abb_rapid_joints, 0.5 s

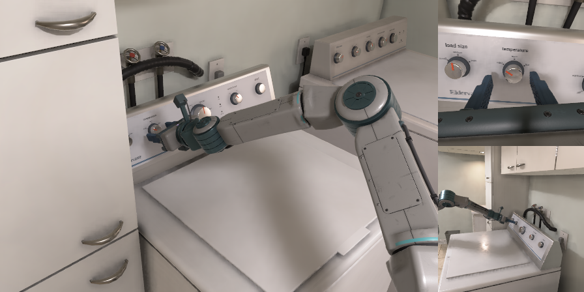R joints 44 62 55 87 23 -24 -77, 838 -113 128, 93 0 -37, 6 -99 15, 56. Torso joints 580. Camera 41 429 687, 61 -59 -53, -68 -73 3
MoveAbsJ [43.6,62.1,54.5,86.8,23.1,-23.5,-77.2], vmax, fine, tool0;
g_MoveTo 55.8;
Set_torso [580.1];

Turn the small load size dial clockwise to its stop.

MoveAbsJ [33.9,56.3,47.8,90.4,25.1,-28.6,-85.4], vmax, fine, tool0;
Set_torso [578.7];
